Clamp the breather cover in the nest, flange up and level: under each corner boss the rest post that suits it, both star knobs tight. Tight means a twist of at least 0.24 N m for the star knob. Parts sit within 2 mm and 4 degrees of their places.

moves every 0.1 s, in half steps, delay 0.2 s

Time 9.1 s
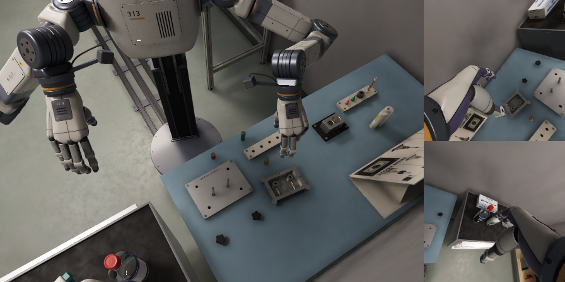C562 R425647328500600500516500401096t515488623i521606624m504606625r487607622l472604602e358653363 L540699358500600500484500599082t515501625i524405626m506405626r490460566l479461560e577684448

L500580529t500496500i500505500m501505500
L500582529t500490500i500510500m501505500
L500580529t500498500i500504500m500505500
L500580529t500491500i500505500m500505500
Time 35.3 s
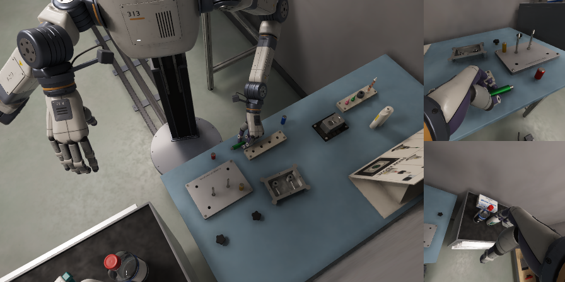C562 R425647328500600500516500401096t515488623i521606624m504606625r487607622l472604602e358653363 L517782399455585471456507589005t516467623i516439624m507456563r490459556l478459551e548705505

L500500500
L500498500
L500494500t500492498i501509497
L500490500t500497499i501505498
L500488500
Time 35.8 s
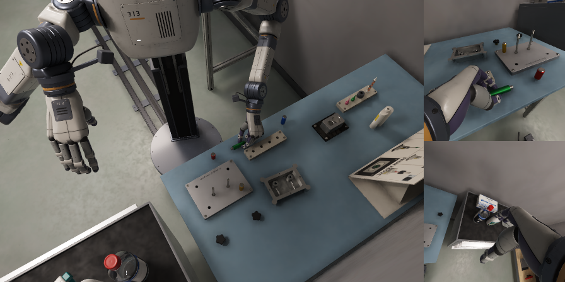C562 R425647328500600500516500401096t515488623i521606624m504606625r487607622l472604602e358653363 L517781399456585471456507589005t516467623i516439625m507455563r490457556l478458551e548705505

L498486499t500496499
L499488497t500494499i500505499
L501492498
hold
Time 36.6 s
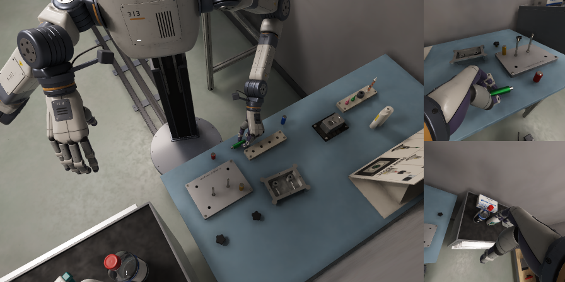C562 R425647328500600500516500401096t515488623i521606624m504606625r487607622l472604602e358653363 L517778398455585471456507589005t515467624i515438625m507455563r490457556l478458551e549703505

L499486497502502496500
L498472495503502493500e525484489
L498458490507502490500t500493499i501508498m500500499r500500499l500500499
L497450488508504488500
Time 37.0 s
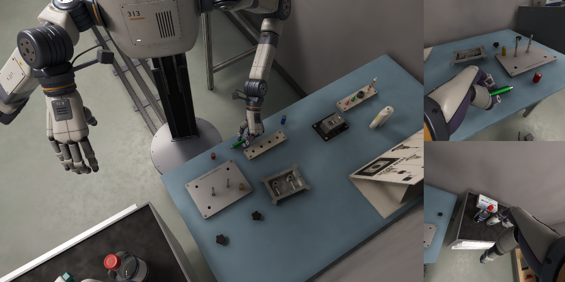C562 R425647328500600500516500401096t515488623i521606624m504606625r487607622l472604602e358653363 L517776398457586472456507590005t516467624i515438625m507455563r490457557l478458552e552702504

L494446484508506486500t500492498i501509498
L492446483509506484500t501490497i502510497
L489452480511506481500i502511497
L488460477511508481500t501489496i502512496
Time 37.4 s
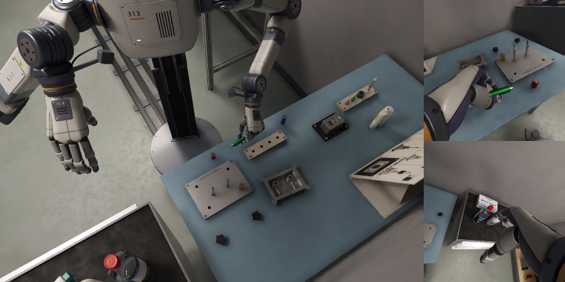C562 R425647328500600500516500401096t515488623i521606624m504606625r487607622l472604602e358653363 L516765395466591479460506591005t516466624i515439625m507456562r490457556l478458551e560697499

L487470476509510480500t501488496i502513495
L485480475510512478500t501487496i502514495
L483484475510512478500
L482484472507510479500
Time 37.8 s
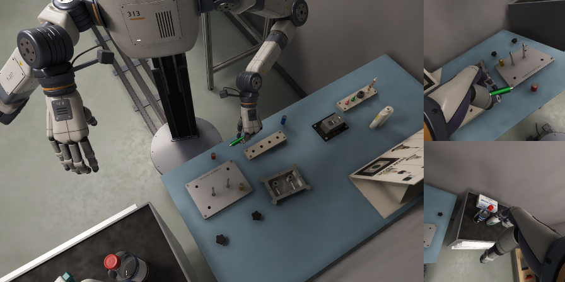C562 R425647328500600500516500401096t515488623i521606624m504606625r487607622l472604602e358653363 L514759391479597488467505594004t516466624i516440625m507456562r490457556l478458551e563700489

L483484475507510479500
L483484475507512479500
L484486473507512479500
L484488473507510479500
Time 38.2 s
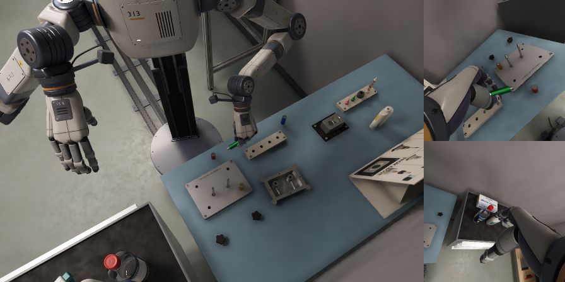C562 R425647328500600500516500401096t515488623i521606624m504606625r487607622l472604602e358653363 L511755386493600494475504597004t516466624i516440625m507456562r490457556l478458551e560707478

L483486475505510478500
L483486475505512478500
L483486475505512478500
L483486475504510477500
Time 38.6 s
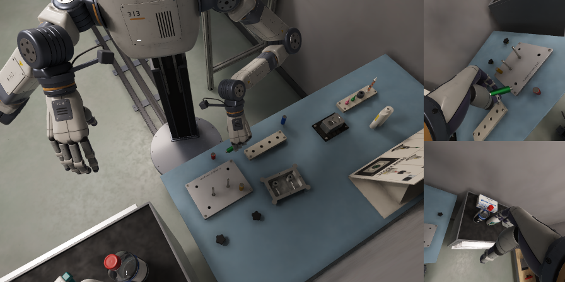C562 R425647328500600500516500401096t515488623i521606624m504606625r487607622l472604602e358653363 L508753380509600499484503599004t516466624i516440625m507456562r490457556l478458551e556714467

L481486474504510477500
L483486475504512477500
L483484475504512477500
L483484475502510477500
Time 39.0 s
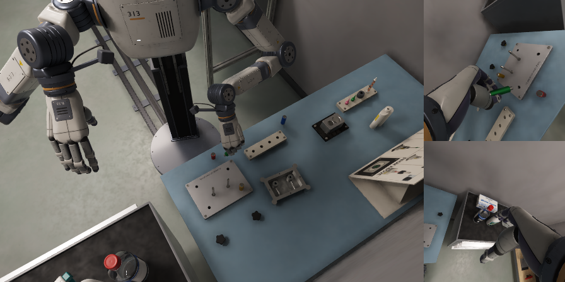C562 R425647328500600500516500401096t515488623i521606624m504606625r487607622l472604602e358653363 L505750375525597501492501600004t516466624i516440625m507456562r490457556l478458551e551719456

L486488478503510479500
L488492483501508483500
L491494487501506489500
L495494491499504493500
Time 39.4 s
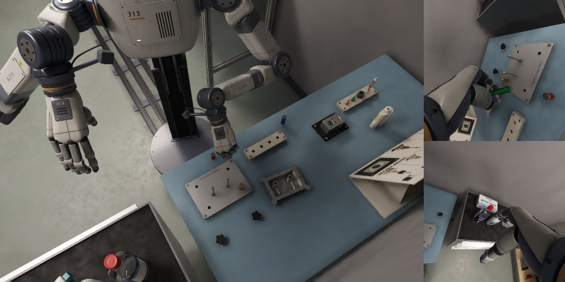C562 R425647328500600500516500401096t515488623i521606624m504606625r487607622l472604602e358653363 L503747370539592500499500600004t516466624i516440625m507456562r490457556l478458551e546721447

L497496497500502496500
hold
hold
hold
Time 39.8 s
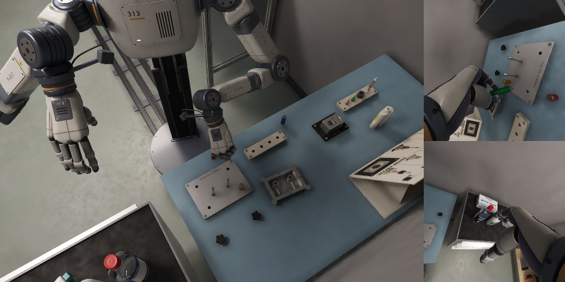C562 R425647328500600500516500401096t515488623i521606624m504606625r487607622l472604602e358653363 L502746369543590499501500600004t516466624i516440625m507456562r490457556l478458551e545721445

L494500489500502496500
L487500476502504492500
L478498461501506487500
L472498454500506485500
L471498452499506482500
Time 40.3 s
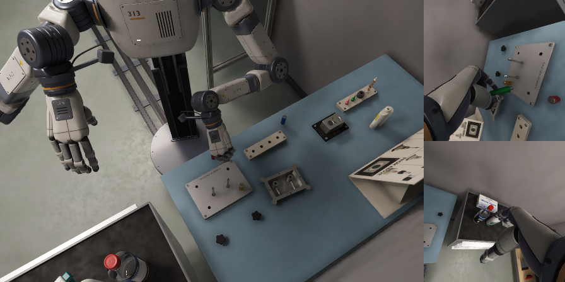C562 R425647329500600500516500401096t515488623i521606624m504606625r487607622l472604602e358653363 L500746366546589499503500600004t516466624i516440625m507456562r490457556l478458551e541722440

L471498452499506482500e468496446
L472498450499506484500
L472498450499506484500
L471498452499506482500
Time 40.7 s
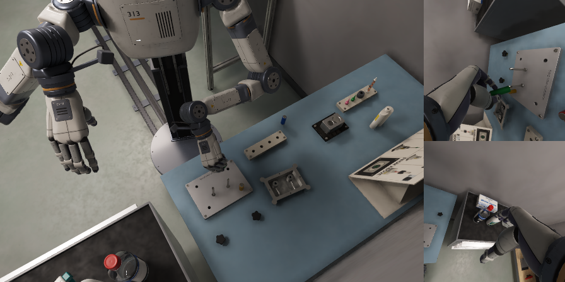C562 R425647328500600500516500401096t515488623i521606624m504606625r487607622l472604602e358653363 L495745355557582496507499600004t516466624i516440625m507456562r490457556l478458551e534721428

L473498453498508481500
L473498453497508483500
L473498453499506484500
L471498452499506484500
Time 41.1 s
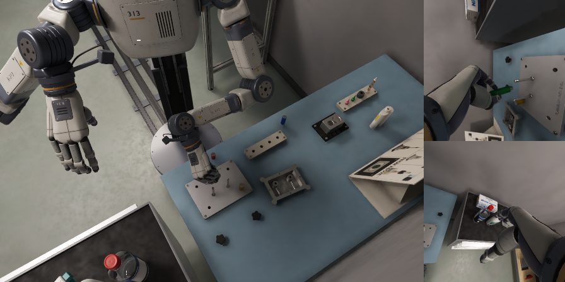C562 R425647328500600500516500401096t515488623i521606624m504606625r487607622l472604602e358653363 L490745345567574493512499599004t516466624i516440625m507456562r490457556l478458551e526720419

L472504454497508483500
L476518461498506486500
L481534469499504488500
L489546482
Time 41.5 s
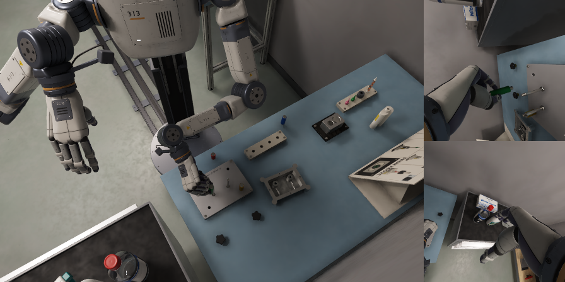C562 R425647328500600500516500401096t515488623i521606624m504606625r487607622l472604602e358653363 L484745335575565489516499599004t516466624i516440625m507456562r490457556l478458551e518718412

L496554494499502497500e492506503
L501556498
L503552499
L500548500
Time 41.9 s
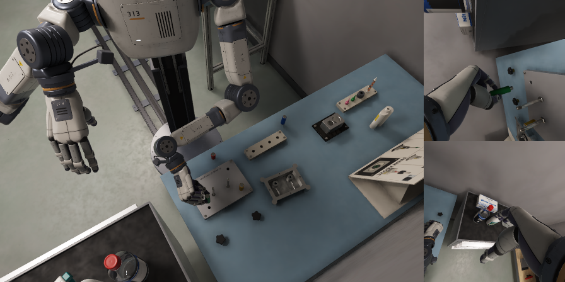C562 R425647328500600500516500401096t515488623i521606624m504606625r487607622l472604602e358653363 L482755332578561488517498598004t516466624i516440625m507456562r490457556l478458551e515719412

L498542499
L497532501
L501520503
L502510501
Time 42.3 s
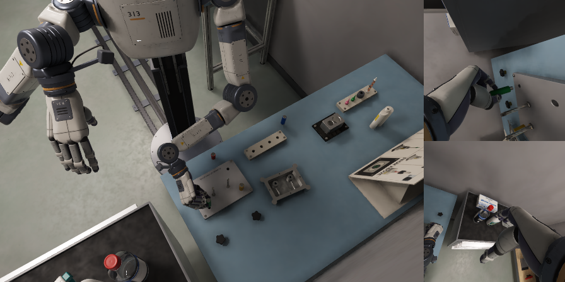C562 R425647328500600500516500401096t515488623i521606624m504606625r487607622l472604602e358653363 L482765331578561487518498598004t516466624i516440625m507456562r490457556l478458551e512720413

hold
hold
hold
L500502500
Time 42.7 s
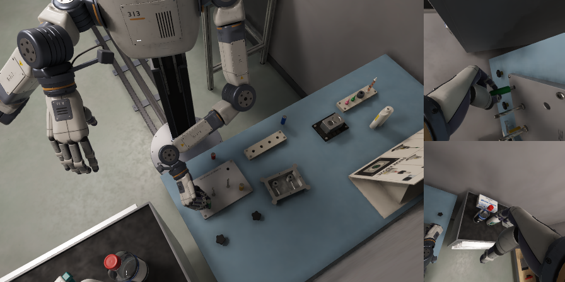C562 R425647328500600500516500401096t515488623i521606624m504606625r487607622l472604602e358653363 L482767331578561487518498598004t516466624i516440625m507456562r490457556l478458551e512720414

L501504498
L501504498
L500504500
L500504500
L499506502
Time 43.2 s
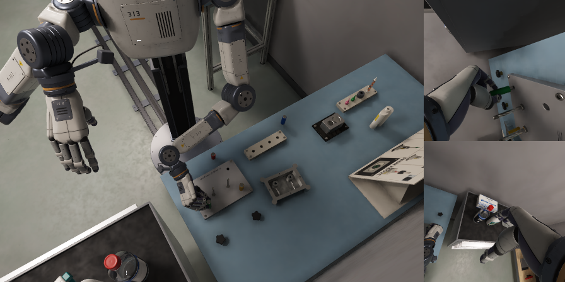C562 R425647328500600500516500401096t515488623i521606624m504606625r487607622l472604602e358653363 L483768331578561487518498598004t516466624i516440625m507456562r490457556l478458551e512720414

L500506500
L500508500
L500508500
L500508500i502512496
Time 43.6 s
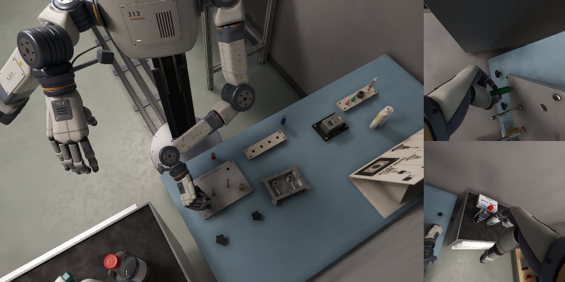C562 R425647328500600500516500401096t515488623i521606624m504606625r487607622l472604602e358653363 L483769331578561487518498598004t516466624i516440625m507456562r490457556l478458551e512721414

L500508500
L500508500
hold
hold
